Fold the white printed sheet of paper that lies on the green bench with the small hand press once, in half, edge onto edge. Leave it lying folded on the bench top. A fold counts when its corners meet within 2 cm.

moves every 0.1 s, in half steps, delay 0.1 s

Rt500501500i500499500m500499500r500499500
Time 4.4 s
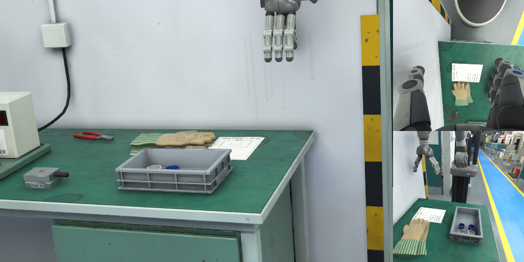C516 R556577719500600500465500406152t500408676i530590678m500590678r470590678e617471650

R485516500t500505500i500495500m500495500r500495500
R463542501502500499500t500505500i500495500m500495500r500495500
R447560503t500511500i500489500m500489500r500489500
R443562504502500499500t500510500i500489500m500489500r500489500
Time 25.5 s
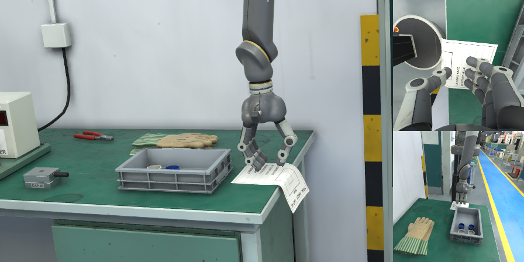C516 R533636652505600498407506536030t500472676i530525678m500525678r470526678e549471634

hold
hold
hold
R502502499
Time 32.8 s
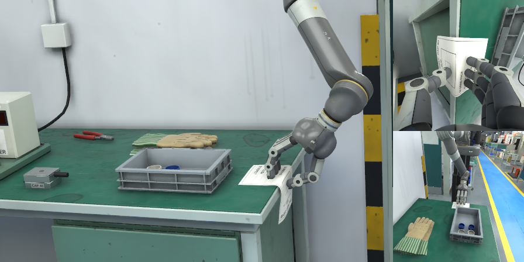C516 R542646649443579521426439528029t500472676i530526678m500524677r470526678e559511683

R491496505487500464500m500502502
R490496503485500463500m500503502
R491496505485502463500
R491496505487502462500m500503502
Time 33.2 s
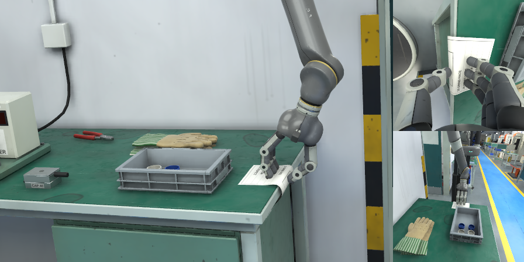C516 R541644650468594512412466533029t500472676i530526678m500524677r470526678e557486675

R491494505487500462500m500504502
R491486505486500467500m500503503
R487478506487500470500i500499501
R479478506490500474500m500500501
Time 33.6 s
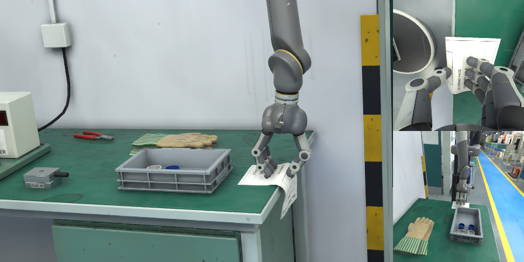C516 R539641651492600503407491535033t500472676i530526678m500528680r470526678e553474658

R470484505491502478500m500498498
R469486507492500481500m500498498
R481490508497500488500
hold
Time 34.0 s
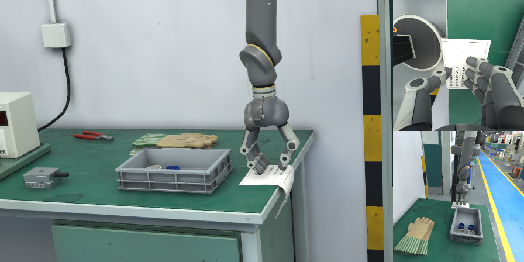C516 R534638652505600498407505535030t500472676i530525678m500526678r470526678e549473637

hold
hold
hold
R500502500500498500500
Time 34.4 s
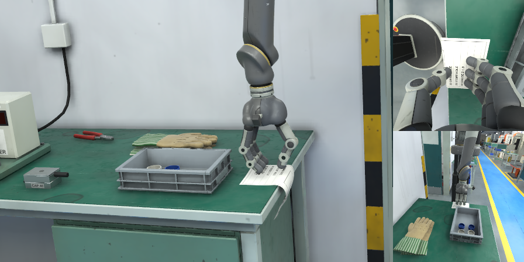C516 R534638652505600498407506536030t500472676i530525678m500526678r470526678e549473636

R502508499500496500500
R500518500
R502524499
R512516497
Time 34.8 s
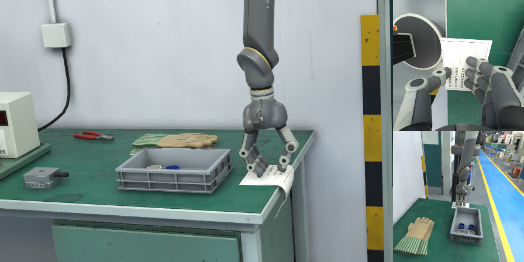C516 R534641652505600498406506534030t500472676i530525678m500525678r470526678e548476637

R522506491i500501500
R530506487499502498500
R530506487i500501500
R519506492499502498500
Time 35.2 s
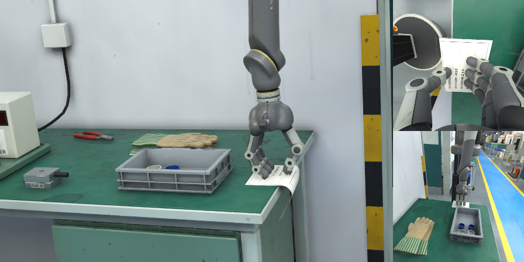C516 R539641650505600498406505535030t500472676i530526678m500525678r470526678e549475640

R510506497m500501501
hold
hold
hold
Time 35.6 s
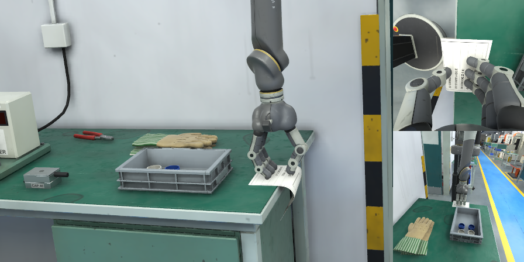C516 R539641650504600498407505535030t500472676i530526678m500525678r470526678e549475641

R502506499499502498500m500502501
R500506500500504500500r500499501
R504510499502504508500i500500501
R508512500507502517500
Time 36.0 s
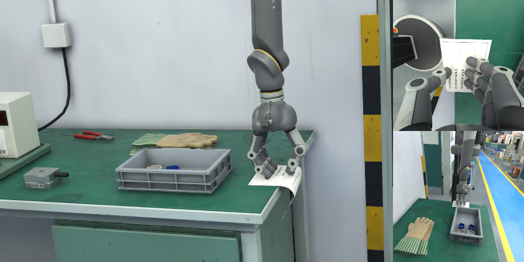C516 R539642650501600500407501537029t500472676i530525678m500524677r470525678e549474645

R513514500511500522500m500503502
R513516500509500524500r500501501
R510516499510500526500m500503501r500501500
R508518498510500528500
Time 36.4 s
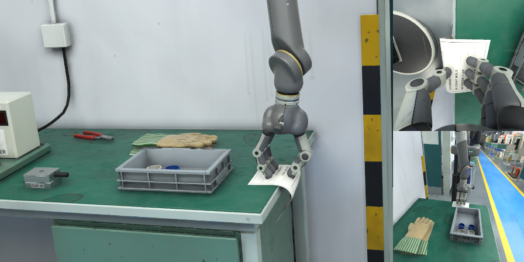C516 R541643650482598508409480536030t500472676i530526678m500526678r470525679e556480670

R506518498511500530500
R506518498513500530500m500502501
R503518497512502528500
R503516497510502528500
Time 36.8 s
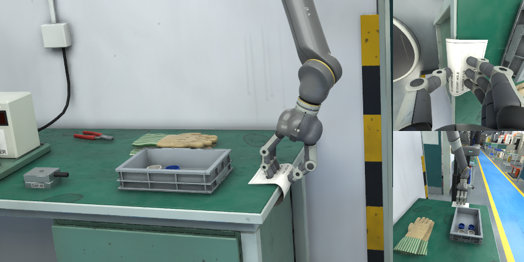C516 R542645649460590517417456534030t500472676i530526678m500526678r470526678e558494680

R502516499513500530500
R500516500513500530500
R499514498510500526500t500501500i500498499m500500501r500499499
R504510499507500517500t500505499i500496499m500497500r500497499
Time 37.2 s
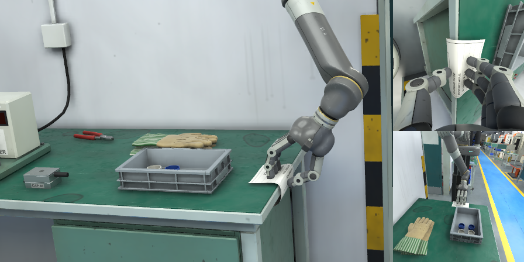C516 R542647649441577524429437529031t500472676i530526678m500527679r470526678e559512683

R506506498505500509500m500496499
R506502498504500505500i500495499r500496500
R504500499504500505500t500504499i500495499m500495499
R504500499502500508500t500505499i500495499m500496499r500496500
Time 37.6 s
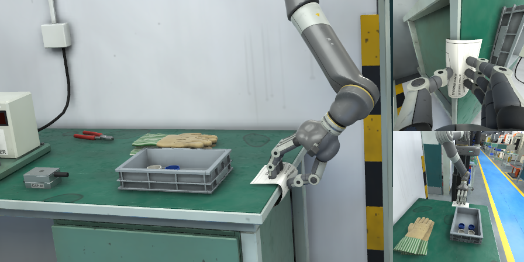C516 R543647649437573526432432527024t500476675i530524678m500524678r470523678e560518684

R504500499502500506500t500505499i500495499m500496499r500496499
R504498499t500505499i500495499m500496499r500495499
R502498499501500502500t500506498i500495499m500496499r500495499
R502498499t500506498i500495499m500496499r500495499
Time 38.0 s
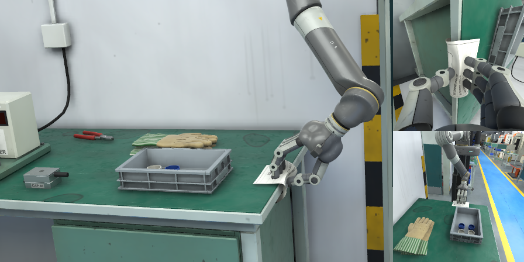C516 R544646648434571527434429527016t500481674i530519677m500520677r470520678e561520685

R502498499t500506498i500495499m500496499r500495499
R504496499r500495499
R505494496t500504499m500497499
R505494496i500497500r500496499
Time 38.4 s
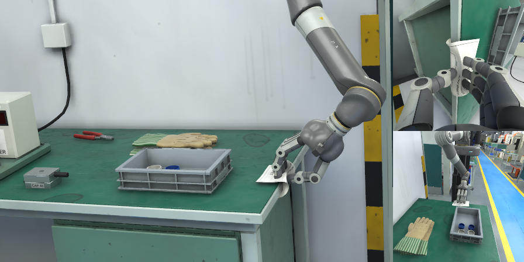C516 R545645648434571527435429527007t500486672i530515676m500516676r470517677e561520685

R508492498t500503500m500498500r500497499
R512488497e507500510
R513484494t500502500i500498500m500498501r500497500
R517480493t500503500m500498500
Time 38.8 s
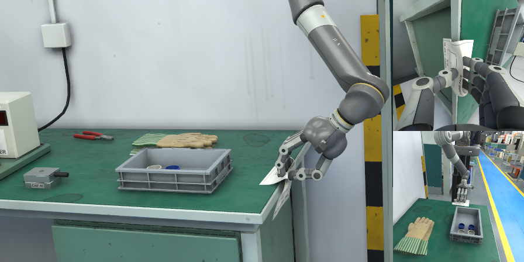C516 R547643647434571527435429527003t500488673i530513677m500514676r470514676e562520687

R515482496i500498500m500497500r500497500
R508492498t500503500i500497500r500497500
Rt500503499i500497499m500497499
Rt500503499i500497499r500497499
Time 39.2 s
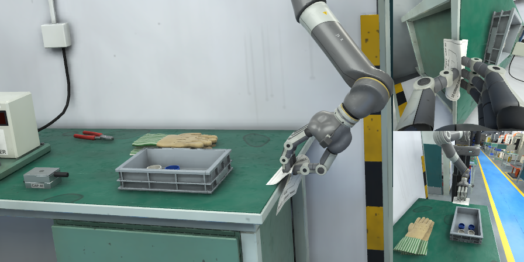C516 R549640646434571527435429527000t500490673i530511677m500513677r470511677e563520688

R500500500t500504499i500497499m500496499
hold
Rr500498500
Rr500498500
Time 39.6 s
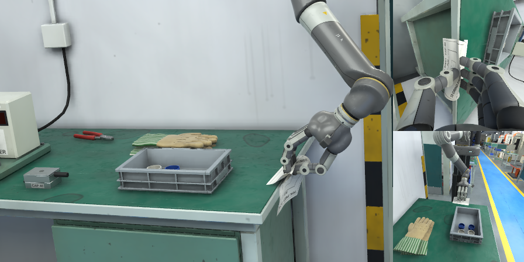C516 R549640646434571527435429527000t500490673i530509676m500513677r470510676e563520688

hold
Rr500498499
Rm500495499
hold
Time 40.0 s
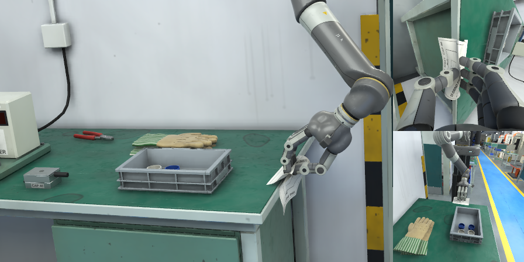C516 R549640646434571527435429527000t500490673i530509676m500513677r470510676e563520688

Rr500498500
Rt500505498i500498500
hold
hold
Rr500498499
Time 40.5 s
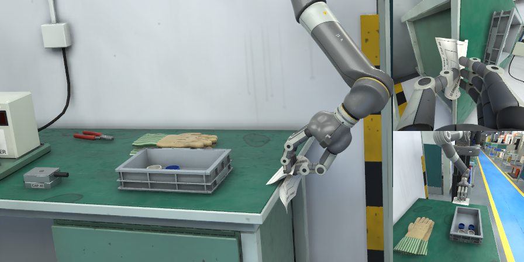C516 R549640646434571527435429527000t500489674i530508676m500513677r470509677e563520688

Rm500495499
R502494499500498500500
R510476497500496500500
R515458496500496500500
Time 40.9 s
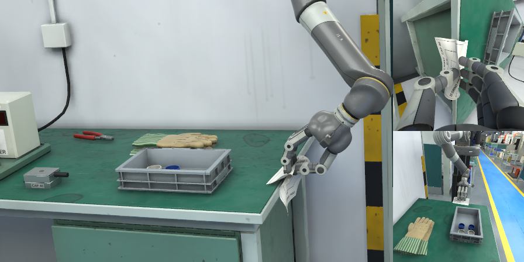C516 R549639646434571526434429526000t500489674i530508676m500512678r470508676e563518688

R513444496501498504500t500506498
R507438496505500509500
R500436500505500511500i500498500
R494436502504500513500m500494498r500499500
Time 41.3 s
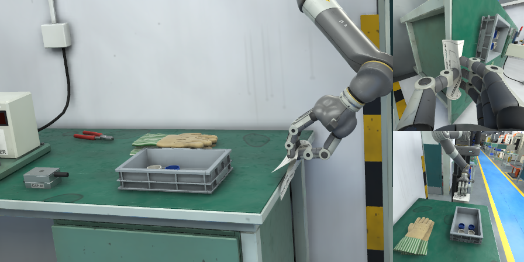C516 R552626645431568526437426524000t500490674i530508676m500513678r470507676e565512692

R485440506506500513500
R472448510506500515500
R456460515504500515500t500506497r500499500
R444474523503500512500
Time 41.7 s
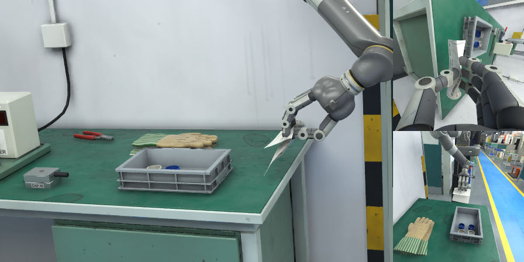C516 R547614647425559528444420521000t500490674i530507677m500513678r470507676e568506694

R434490525505500509500
R432504524i500498499
R440514522501500504500
R451516518501500504500
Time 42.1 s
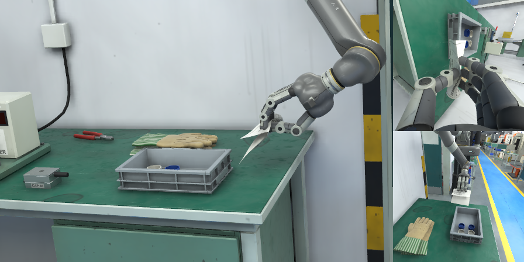C516 R532612652421554530449416519000t500490674i530507677m500513678r470506676e565498690

R476510511501500502500
hold
hold
hold
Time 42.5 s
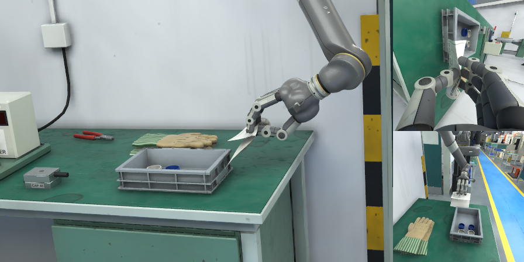C516 R528614654421553530450415519000t500490674i530506676m500513678r470506676e564498690

hold
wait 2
R502524499
R503546497
R507552496
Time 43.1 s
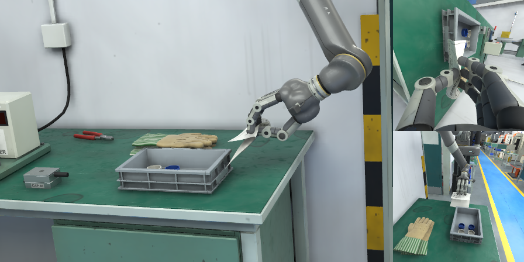C516 R528618654421553530450415519000t500490674i530506676m500513678r470506676e563503689

R512550497
R515546496499500496500
R519542492496500493500
R519538492494500487500
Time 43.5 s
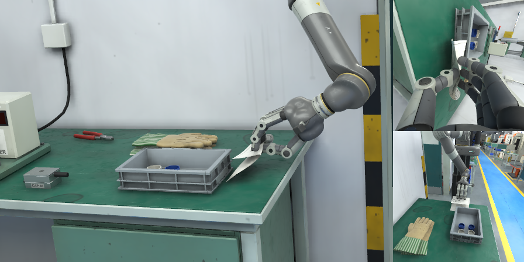C516 R531629653422554530449416519000t500490674i530506676m500513678r470506676e563513688

R519534492492500479500
R517528493491500478500
R515522494491500478500e490464486
R510512497491500476500t500504498i500501500m500495498r500501500e492446488
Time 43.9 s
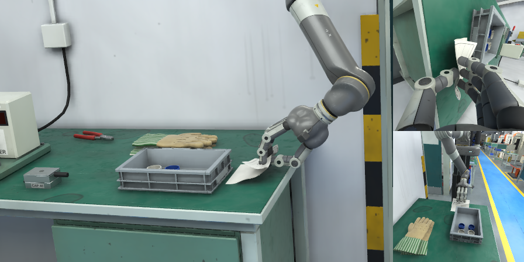C516 R535636651430566526438425524000t500489674i530506676m500513678r470506676e560508685

R504504501490500474500t500497500i500506501m500500499r500506501
R502502499490500474500t500493502i500509502m500503500r500509502
R499500498490500474500t500492502i500508501m500504500r500509501
R500502500490500474500t500490502i500508501m500507501r500508501
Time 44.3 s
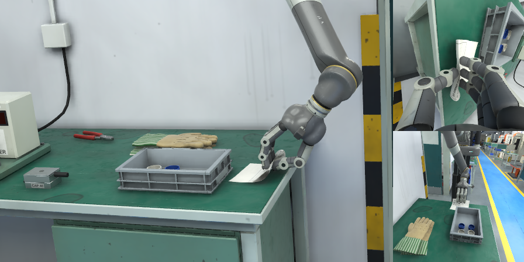C516 R536638651444580521425440528005t500486675i530513678m500514678r470513677e558494681

R500504500490500474500t500494501i500505500m500504500
R500504500490500472500t500493500i500506500m500506500r500506500
R499502502490500472500t500496500m500504500r500504500
R499500502490500472500t500494500i500506500m500506500r500506500
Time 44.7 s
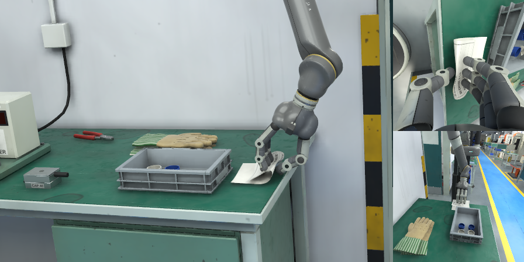C516 R536639651461591515415458532019t500478676i530520678m500520678r470520678e558483675

R498498501489500470500t500496500i500504500r500504500
R498494501487500470500t500495500i500504500m500504500r500504500
R498488501487502470500t500498500i500502500m500502500r500502500
R497482503490502472500e480458402
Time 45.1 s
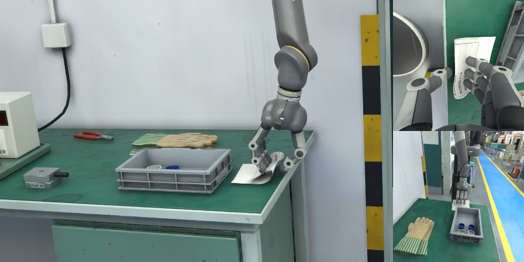C516 R537638651482598507408481534029t500473676i530525678m500525678r470525678e556472663

R492478500491500478500
R487476500492500481500t500501500
R487468504494500481500t500504499i500498500m500499500r500498500
R488458503495500483500t500504500i500497500m500497500r500497500
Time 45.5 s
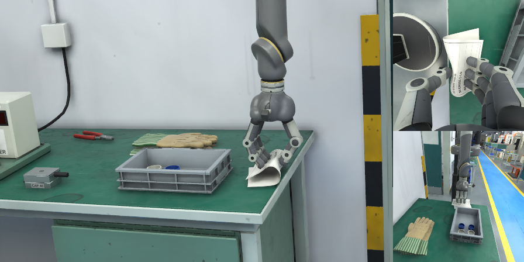C516 R535633652498600500406498535030t500472676i530526678m500526678r470526678e552467638

R494460502496500487500t500503499i500499500m500499500r500499500
R499468502t500506498i500497499m500497499r500497499
R499484502t500501500i500499500m500499500r500499500
R501496502499500498500t500504499i500497499m500498499r500498499
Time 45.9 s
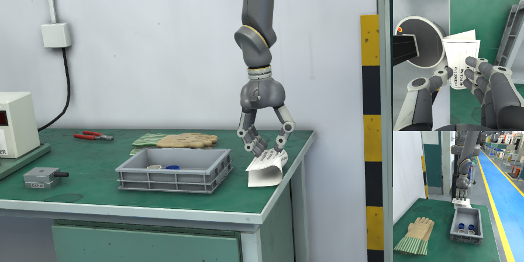C516 R534625652505600498407506535023t500477675i530523678m500523677r470523678e553463628

Rt500507498i500496499m500496499r500496499
Rt500500501i500500501m500500501r500500501
Rt500502500i500499500m500499500r500499500
Rt500495502i500501501m500501501r500501501
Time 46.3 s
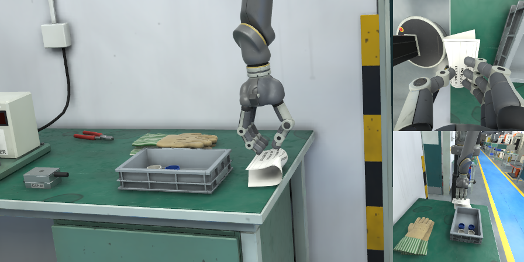C516 R534625652506600497407507535016t500481674i530520677m500521677r470521677e553464628

hold
hold
hold
hold
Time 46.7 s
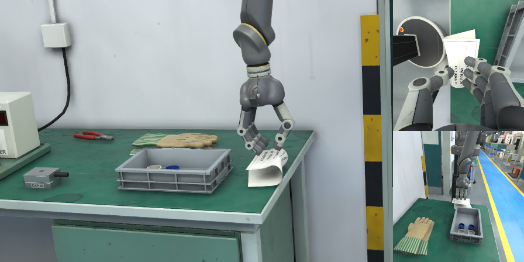C516 R534625652506600497407507535022t500477676i530521678m500522678r470522678e553464628

hold
R521502492500494500500
R540504486500490500500
R546508487500488500500
R540514488500488500500
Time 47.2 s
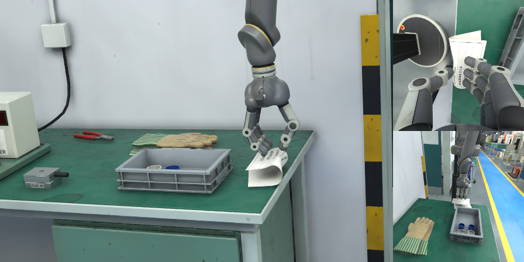C516 R539626650506600498405507530022t500477676i530521678m500522678r470522678e554462631

R527520492500492500500
R513524496500496500500
R503528497500496500500
R498530499500494500500
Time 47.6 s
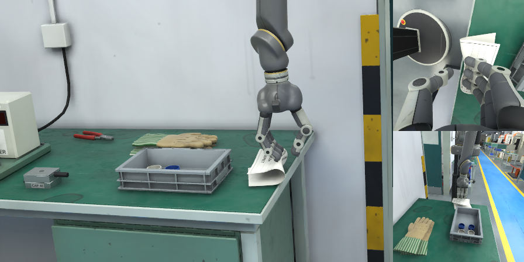C516 R544631649506600498403507525022t500477676i530521678m500522678r470522678e552465636

R494530500500494500500
R493530498500494500500
R496528499500494500500
R496526501500496500500
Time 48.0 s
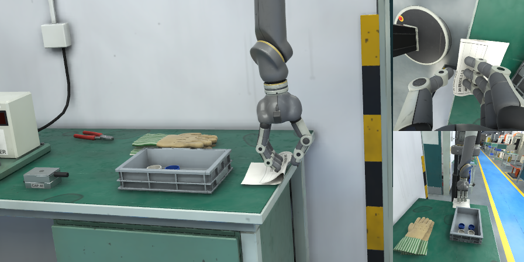C516 R543638648507600499402507520022t500477676i530521678m500522678r470522678e550472637

R496522501
R494518502
R485508504500506500500
R478506509500512500500i500502501
